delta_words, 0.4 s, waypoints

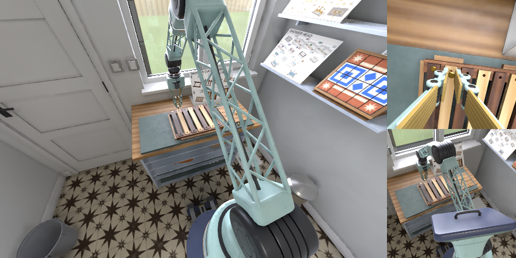R -125 636 857, 1 100 -1, 95 -1 31, 14. Camera 749, 0 74 68, 100 0 0

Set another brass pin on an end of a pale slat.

R left 2 down 2 away 1 tipleft 1 close 14
